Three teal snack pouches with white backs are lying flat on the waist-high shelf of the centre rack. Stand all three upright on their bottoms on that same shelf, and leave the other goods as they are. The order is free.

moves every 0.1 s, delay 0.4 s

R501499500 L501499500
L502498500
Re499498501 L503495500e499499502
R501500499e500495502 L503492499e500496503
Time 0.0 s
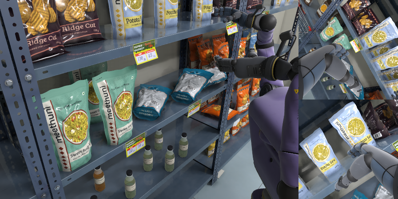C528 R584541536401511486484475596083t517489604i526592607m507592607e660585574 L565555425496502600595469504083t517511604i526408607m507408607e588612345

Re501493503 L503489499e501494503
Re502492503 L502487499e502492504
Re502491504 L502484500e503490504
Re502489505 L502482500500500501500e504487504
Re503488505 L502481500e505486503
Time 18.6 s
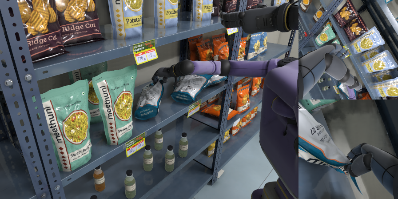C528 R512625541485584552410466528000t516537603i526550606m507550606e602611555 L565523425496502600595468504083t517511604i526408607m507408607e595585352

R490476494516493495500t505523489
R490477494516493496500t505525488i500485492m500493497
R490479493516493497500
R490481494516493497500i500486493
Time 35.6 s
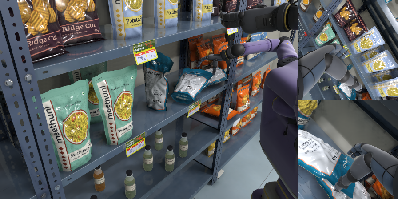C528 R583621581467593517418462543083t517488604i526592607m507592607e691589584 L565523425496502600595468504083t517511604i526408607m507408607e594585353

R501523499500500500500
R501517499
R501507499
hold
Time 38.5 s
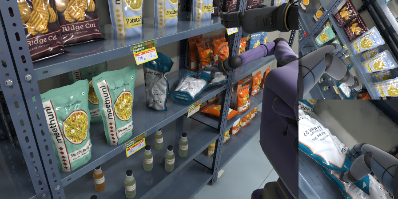C528 R582639581467593518418462544053t517511606i526579606m507579606e687591586 L565523425496502600595468504083t517511604i526408607m507408607e594585353

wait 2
Rt500504500i500496500m500498500
Rt501514498i500488499m500493500
Rt502524495i500481498m500489500
Rt502526493i500479496m500488499
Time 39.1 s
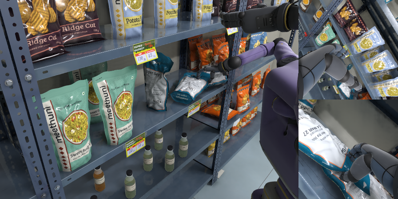C528 R581639581467593518418462544050t517512606i526578606m507578606e687591586 L565523425496502600595468504083t517511604i526408607m507408607e594585353

Rt501521494i500479496m500488499
Rt501518494i500480495m500488498
Ri500481495m500489498
Rt502515494i500482495m500490498
Rt502515494i500483495m500492498
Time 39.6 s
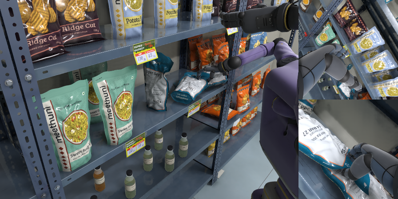C528 R581639581467593518418462544029t518526604i526571606m507571606e687591586 L565523425496502600595468504083t517511604i526408607m507408607e594585353

Rt501515494m500493499
Ri500486495m500494499
Rt501514494i500486495m500494499
R502497499t501514494i500486495m500494499
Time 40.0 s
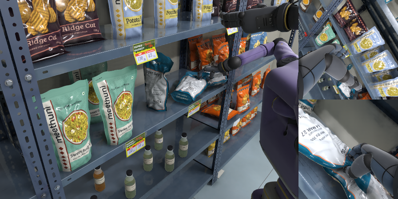C528 R581639581467593518418462544012t518534602i526561605m507561605e687591586 L565523425496502600595468504083t517511604i526408607m507408607e594585353

R504490497502498499500t501514494
R505484496505496497500t501515493i500486495m500494499
R502481496508495496500
R499480497509494496500i500486495m500494499
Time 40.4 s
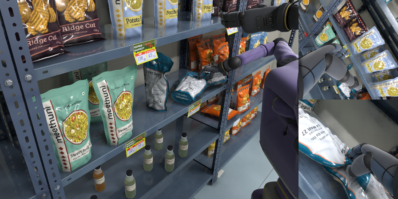C528 R582639581467593518418462544003t518538602i526557604m507557604e687591586 L565523425496502600595468504083t517511604i526408607m507408607e595585353

R496477496512492495500t501515493i500485494m500493498e492500502
R494474496514491495500e490502503
R493472496515491495500
R492473496515492496500i500484493m500492497
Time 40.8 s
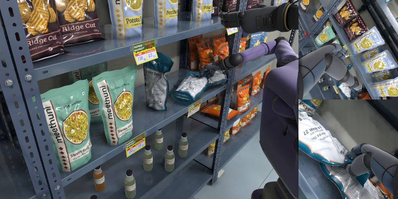C528 R583634580469592523415463537001t519539602i526556605m507556605e688590585 L565523425496502600595468504083t517511604i526408607m507408607e594585353

R490474495515492496500i500483493
R488474495516492496500t501513494m500492497
R487475494516492497500m500492497
R486475494516493498500
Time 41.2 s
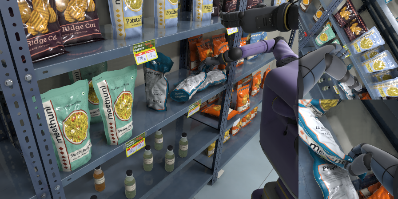C528 R580624580473589537409464519000t520541601i526556606m507556606e685589586 L565523425496502600595468504083t517511604i526408607m507408607e595585353

R485476494517493498500i500483492m500491496
R483477493517493498500t503513494
R481478493517494499500
R480480492518494500500
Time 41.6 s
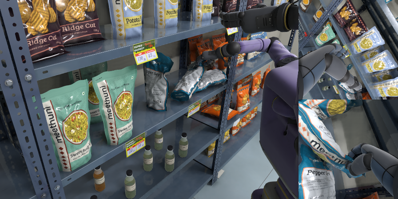C528 R574614578473580554405468500000t517544600i526555606m507555606e677591588 L565523425496502600595468504083t517511604i526408607m507408607e595585353

R478481492518494500500t503515492i500483492
R477481491517495500500m500491497
R475482491518495500500
R473484491518495501500
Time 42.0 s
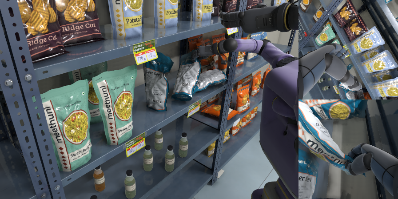C528 R566604576469565569405473483000t517542602i526554606m507554606e665594589 L565523425496502600595468504083t517511604i526408607m507408607e595585353

R471486490518495501500
R470487490518496502500
R468489490518496502500
R466491489518496502500e469507487
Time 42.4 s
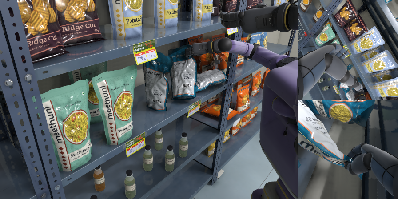C528 R556597573463545581407480469000t518542602i526555606m507555606e651600588 L565523425496502600595468504083t517511604i526408607m507408607e595585353

R465492489518497502500
R463494489518497503500t502517491
R461497488518497503500
R466498489516498502500i500481491
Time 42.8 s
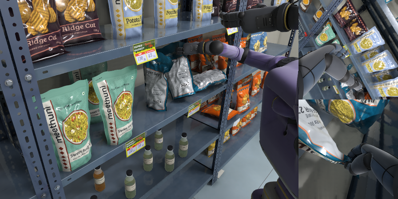C528 R542591570458522588409488460000t518541602i526555607m507555607e637605584 L565523425496502600595468504083t517511604i526408607m507408607e595585353

R482502494509499501500t505517492
R496505498
hold
R502500499m500489495
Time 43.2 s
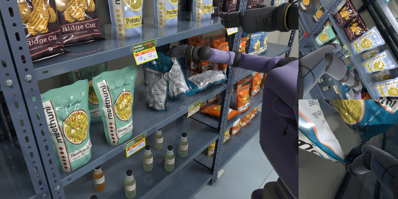C528 R525589566454497589411497454000t514541602i526556607m507556607e624608577 L565523425496502600595468504083t517511604i526408607m507408607e595585353

hold
Rt507518491
hold
hold
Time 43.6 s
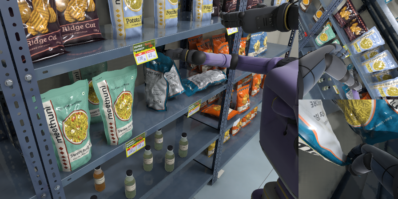C528 R520591564454490588412500453000t513540602i526556607m507556607e621610575 L565523425496502600595468504083t517511604i526408607m507408607e595585353

hold
hold
hold
hold
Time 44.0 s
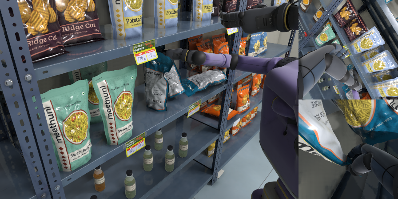C528 R519591564453490588412500453000t512540602i526555607m507556607e621610575 L565523425496502600595468504083t517511604i526408607m507408607e595585353

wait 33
R492493502500500501500
R482488505501500502500
R480487505501500503500
R483488504
R482490505501500502500e487495490
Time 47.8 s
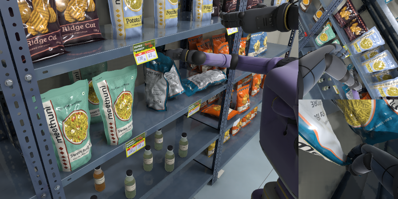C528 R520591564453490588412500453000t512540602i526555607m507555607e621610575 L565523425496502600595468504083t517511604i526408607m507408607e595585353

R481493505501500502500
R486501503501500503500
R494507501501500504500
R500509500501501506500
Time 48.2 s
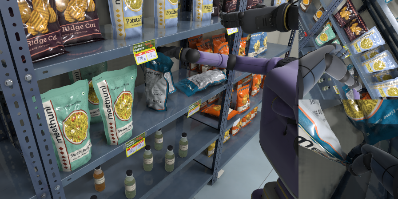C528 R511588567454488588411498454000t511540602i526555607m507555607e616609571 L565523425496502600595468504083t517511604i526408607m507408607e595585353

R505507499502501508500
R512504495503501508500
R519500493503501508500
R522499493502500508500
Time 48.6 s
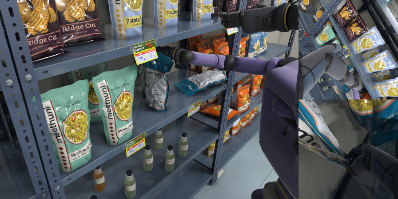C528 R505589568455485588411496454000t512540602i526555607m507556607e612610568 L565523425496502600595468504083t517511604i526408607m507408607e595585353

R522499493502500507500
R522499494502501506500
R523499493502501507500
R523500493502501507500
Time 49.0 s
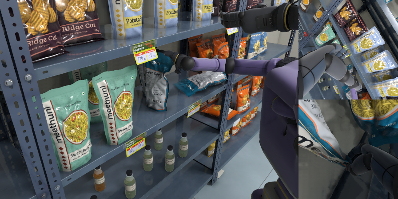C528 R509591567459477588412487455000t512540602i526555607m507556607e615614569 L565523425496502600595468504083t517511604i526408607m507408607e595585353

R523500493502501507500
R522500493502501507500
R522501493502501507500e507502504
R522503494502501507500
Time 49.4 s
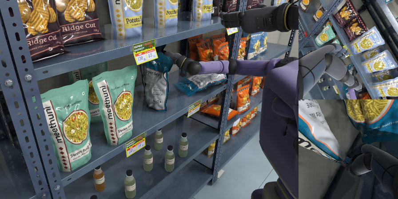C528 R518591564462470588413479455000t512540602i526555607m507556607e620617573 L565523425496502600595468504083t517511604i526408607m507408607e595585353

R522503493501501507500
R521504493501501507500
R521504494502501507500
R521505494502501506500
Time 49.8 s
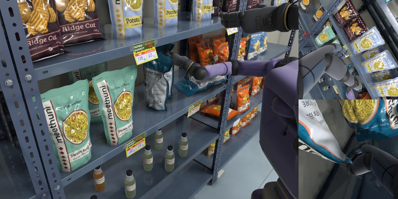C528 R528592562466464587415472455000t512540602i526555607m507555607e625618575 L565523425496502600595468504083t517511604i526408607m507408607e595585353

R519505494502501506500
R512502496
hold
hold
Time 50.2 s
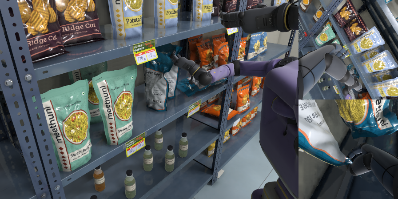C528 R537594559471459586418464456000t512540602i526555607m507556607e628620577 L565523425496502600595468504083t517511604i526408607m507408607e595585353

hold
hold
hold
hold
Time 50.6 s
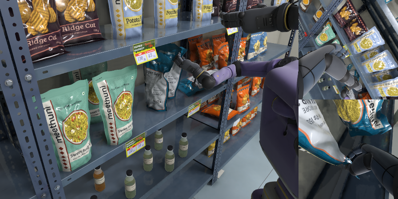C528 R542596557474456586419461455000t515540603i526556607m507556607e630622577 L565523425496502600595468504083t517511604i526408607m507408607e595585353

hold
hold
hold
hold
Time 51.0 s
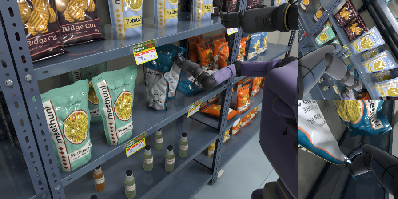C528 R542596557474456586419461456000t516540603i526556607m507556607e630622577 L565523425496502600595468504083t517511604i526408607m507408607e595585353

hold
Rt503521489
Rm500492497
hold
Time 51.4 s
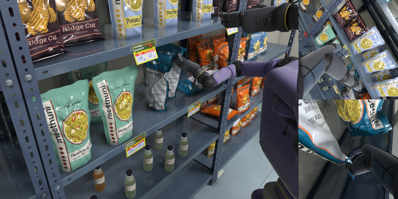C528 R542596557474456586419461456000t516540603i526555607m507555607e630622577 L565523425496502600595468504083t517511604i526408607m507408607e595585353

hold
Rt502523488
hold
Ri500485493
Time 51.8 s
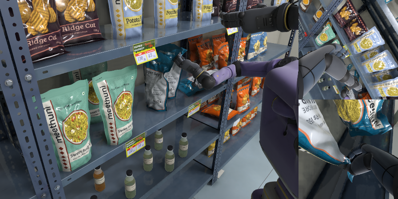C528 R542596557474456586419461456000t517537605i526552605m507552605e630622577 L565523425496502600595468504083t517511604i526408607m507408607e595585353

hold
hold
hold
Ri500482491m500490496
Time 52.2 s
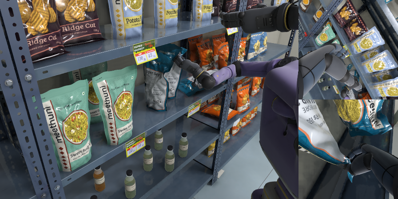C528 R542596557474456586419461456000t517537604i526552605m507552605e630622577 L565523425496502600595468504083t517511604i526408607m507408607e595585353

hold
hold
hold
hold
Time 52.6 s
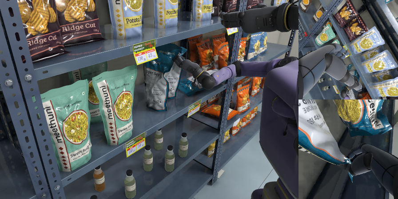C528 R542596557474456586419461456001t516538604i526554607m507554607e630622577 L565523425496502600595468504083t517511604i526408607m507408607e595585353

hold
hold
hold
hold
